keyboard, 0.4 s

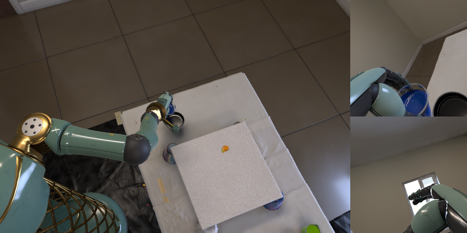R -185 628 -103, 33 18 93, 88 -42 -23, 81, tips 13 -10 103, 18 89 104, 3 89 105. L -18 975 486, 9 98 17, -23 19 -95, 43, tips 13 -9 104, 18 -66 105, 4 -65 105. Camera 1112, 1 91 42, 100 -1 0

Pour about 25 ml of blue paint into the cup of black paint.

L> d2 f3 i4 e1 j6 x15
